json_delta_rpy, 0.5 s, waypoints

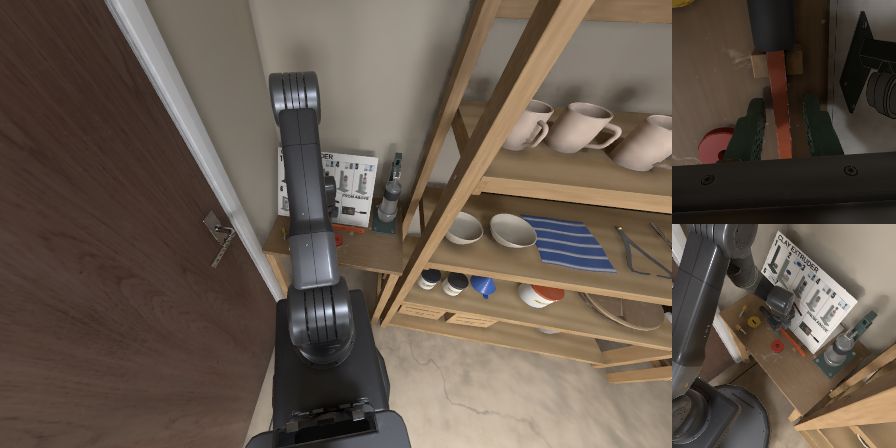R 524 -61 22, 0 0 -100, 95 -31 0, 30. Camera -92 -11 794, 62 -9 -78, -14 -99 0

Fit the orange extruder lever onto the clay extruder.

{"arm": {"position": {"x": 0.2, "y": 0.0, "z": 0.0}, "rotation": {"roll": 0.0, "pitch": -0.1, "yaw": 0.0}, "grip": 0.00}}
